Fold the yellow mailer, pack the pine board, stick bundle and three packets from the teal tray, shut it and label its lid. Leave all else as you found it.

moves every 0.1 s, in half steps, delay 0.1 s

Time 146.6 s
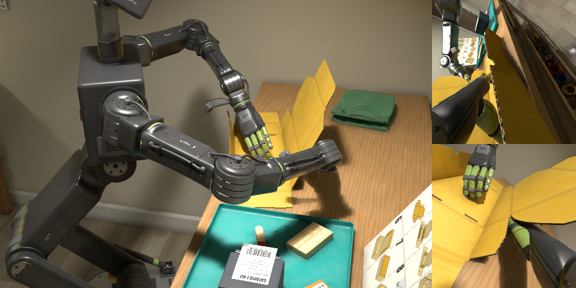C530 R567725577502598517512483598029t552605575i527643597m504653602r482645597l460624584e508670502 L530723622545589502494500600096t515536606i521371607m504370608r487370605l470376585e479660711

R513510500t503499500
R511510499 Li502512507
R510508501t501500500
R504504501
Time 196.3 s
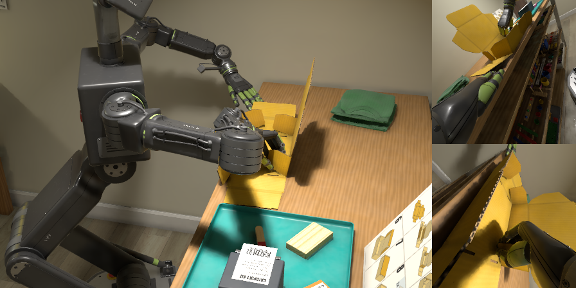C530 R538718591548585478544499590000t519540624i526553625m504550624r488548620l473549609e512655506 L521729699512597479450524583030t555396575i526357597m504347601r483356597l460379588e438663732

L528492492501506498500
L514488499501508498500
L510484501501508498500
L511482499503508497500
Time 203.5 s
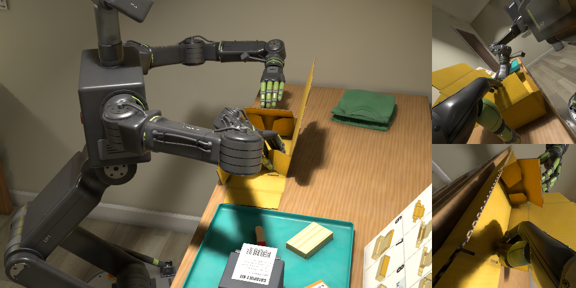C530 R538718591548585478544499590000t519540624i526553625m504550624r488548620l473549609e511656506 L537700649492587452514549586096t515516621i521390622m504386622r488389619l472392600e477676710

Lm499500500
Lm500501500
L500502497503500500500
L500504494507500498500m500502500
L500504494510500498500m500503501
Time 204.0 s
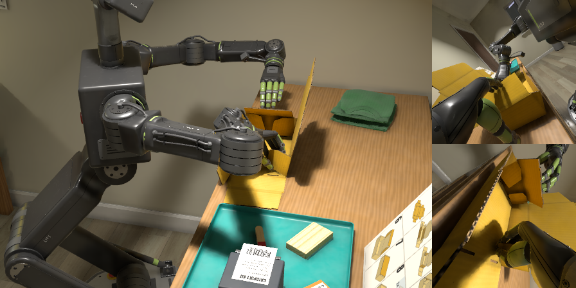C530 R538718591548585478544499590000t519540624i526553625m504550624r488548620l473549609e511656506 L537700649493588453514548587096t515516621i521390622m504386622r488389619l472392600e477675710

L498504496511500499500
L500504494514500499500m500504502
L498506493518500497500m500505502
L498506493520500496500m500505502
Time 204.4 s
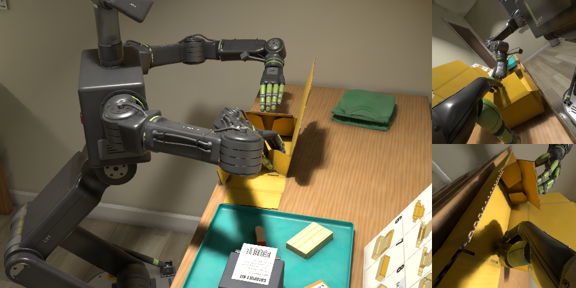C530 R538718591548585478544499590000t519540624i526553625m504550624r488548620l473549609e511656506 L537701648494593463515538591096t515516621i521390622m504387623r488389619l472392600e478673710

L498508496520500496500m500505501
L498506496520500499500m500505501
L497506497520500499500m500506501
L498504499518500497500
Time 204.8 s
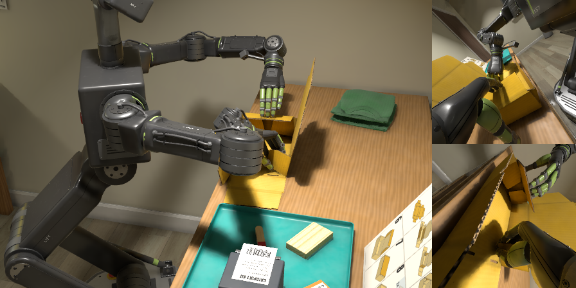C530 R538718591548585478544499590000t519540624i526553625m504550624r488548620l473549609e511656506 L537703648496597476516524596096t515516621i521390622m504388623r488389619l472392600e479670710

L497504500515500497500
L497506500513500498500m500507502
L499506502511500499500e503486500
L499506502508500499500m501508502
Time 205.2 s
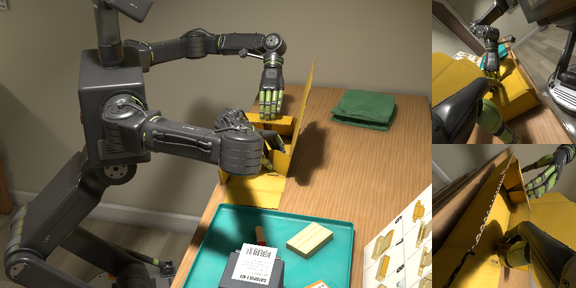C530 R538718591548585478544499590000t519540624i526553625m504550624r488548620l473549609e511656506 L537703648498599484516516597096t515516621i521390622m504387622r488389619l472392600e479668710

Lm501509502
hold
Lm501510503
Lm501510503
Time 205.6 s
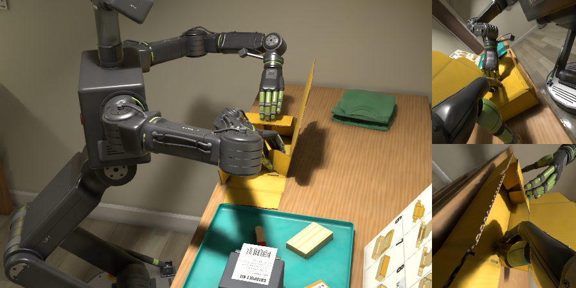C530 R538718591548585478544499590000t519540623i526553625m504550624r488548620l473549609e511656506 L537703648498599485516515598096t515516621i521390622m504387622r488389619l472392600e479667710

Lm501511503
hold
hold
Lm501511502
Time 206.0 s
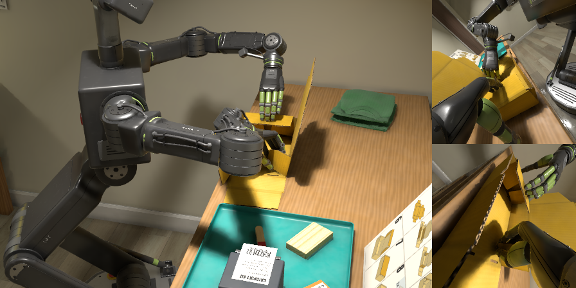C530 R538718591548585478544499590000t519540623i526553625m504550624r488548620l473549609e511656506 L537703648498599485516515598096t515516621i521390622m504388623r488389619l472392600e479667710

hold
L497506503504500501500m501511502
L497506503508500499500
L499506502511500499500
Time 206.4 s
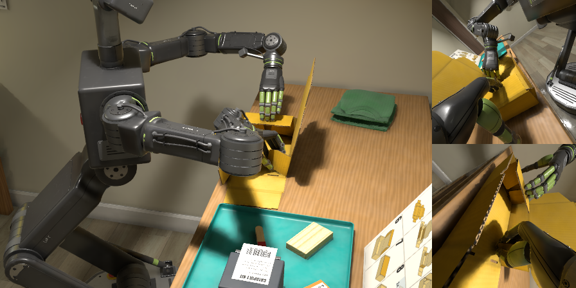C530 R538718591548585478544499590000t519540623i526553625m504550624r488548620l473549609e511656506 L537703648498599486516515598096t515516621i521390622m504389623r488389619l472392600e479667710

L499508502511500499500m501511502
L499510502514500499500
L497512503517500499500
L499514504520500499500
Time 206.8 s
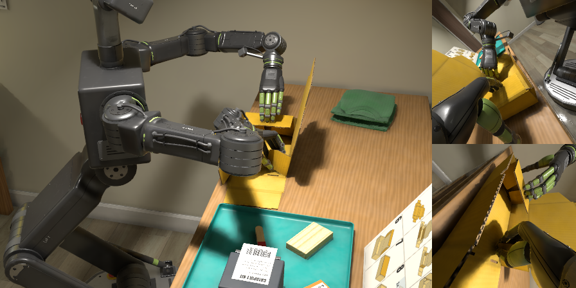C530 R538718591548585478544499590000t519540623i526553625m504550624r488548620l473549609e511656506 L537703647500600492516508598096t515516621i521390622m505388623r488389619l472392600e480665709

L499516504521500500500
L498520506524500500500m500514503
L499524507525500498500m500514504
L498530509528500498500m499515504
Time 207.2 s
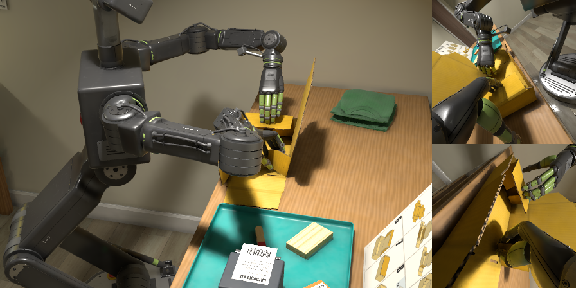C530 R538718591548585478544499590000t519540623i526553625m504550624r488548620l473549609e511656506 L537703647502600502516497599096t515516621i521390622m505387621r488389619l472392600e481662708

L498534511531500501500m499516505
L500540513534500500500
L501544514534500500500i500501501m499517507
L503548518533500502500m499518507
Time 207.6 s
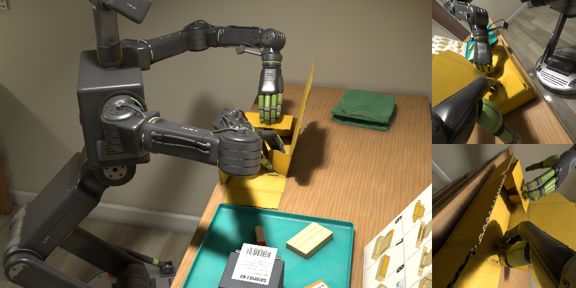C530 R538718591548585478544498590000t519540623i526553625m504550624r487549621l473549609e511656506 L537701647505599512516487598096t515516621i521389621m505386620r488389619l472392600e483660707

L503552521533498502500m499519508
L503556524534498503500i500502501m499521508
L503558524534498503500
R506502502500500500500 L506504502500500500500t500501499i500502500r500499499l500499499
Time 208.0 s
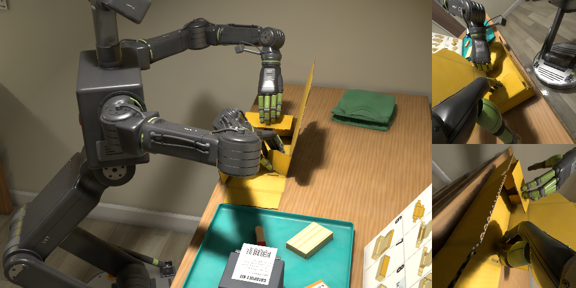C530 R537718591548585478543498590000t519540623i526553625m504550625r487549621l472549609e511656506 L537700648507598518516481597096t515516621i521388622m505384620r488389619l472392600e483658706

Lm498523508
Ri493484492 L505508507t500501500i500499499
Lm499509502
Lm499508501
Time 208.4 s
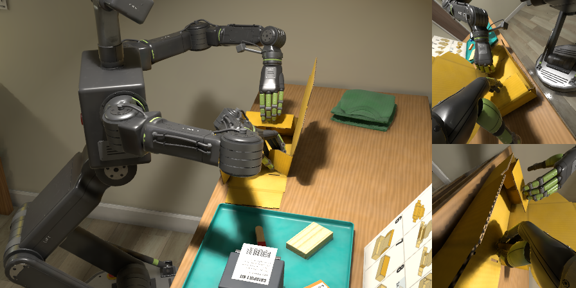C530 R538718591549585478544498590000t519540623i527553625m504551625r487549621l472549609e511656506 L538699647507599513516486598096t515517620i521390622m504397626r488388619l472391599e483659707

Lm500506501
Lt500499500i500501500m500505500r500501501l500501501
L501512508m500504500
L501512511m500503500
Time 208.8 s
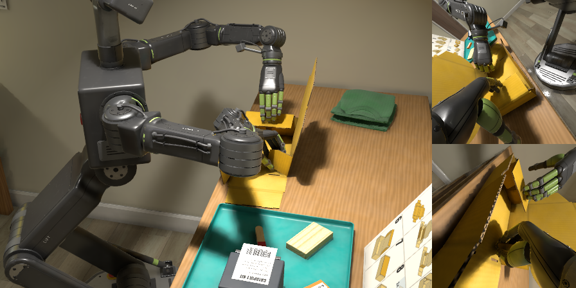C530 R538718591549585478544498590000t519540623i527552625m504551625r487549621l472549609e511656506 L538699647507599514516485597096t515517621i521390621m504396625r488388619l472391599e483659706

L501512514m500502500
L500512516m500502500
L498514514m500503501
L500514513
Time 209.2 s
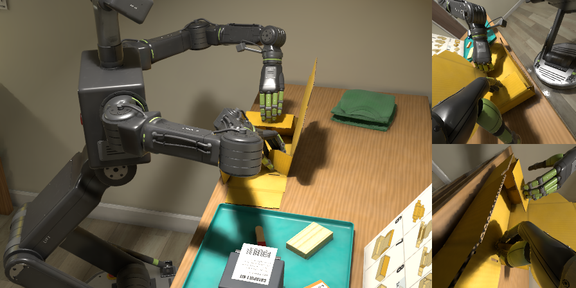C530 R538718591549585478544498590000t519540623i527553625m504551625r487549621l472549609e511656506 L538700649507599515516484597096t515516621i521391621m504390623r488389619l472392600e482659707

L501516511m500506502
L501518511
L501520511m500509503
Rt500528486m501493496r501497499l502499500 L500522513m500511503
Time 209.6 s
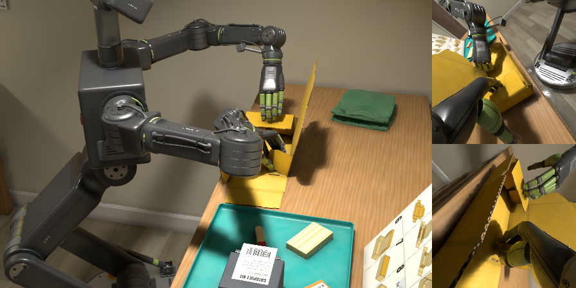C530 R538718591549585478544498590000t519540623i527553625m504551625r487549621l472550609e511656506 L539701650507599514516485598096t515516621i521390621m504385622r488389619l472392600e482660707

Li500500501m500512504
L499520510m500514504
Lm500516504
Lm500517505
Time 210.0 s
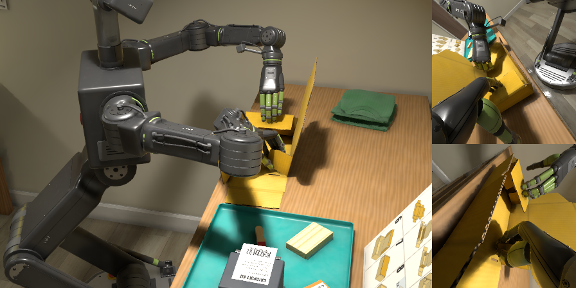C530 R538718591549585478543498590000t519540623i527553625m504551625r488549621l473550609e511656506 L539701650507599513516486598096t515516621i521389622m504384621r488389619l472392600e482660708

Rt500527487i492483492r501496498l500499499 Lm500518505
R500500500t500514495i495491497m500497499r500498499l500499500 Lm500519505
R501494498502502501500t500499500i500501500m500501500r500501500l500501500 Li500501500m500520504
R501490498503506505500t500498500i501502500m500502500r500502500l500502500 Lm500521504
R503488500504508511500i502503500 Li500501500m500522504
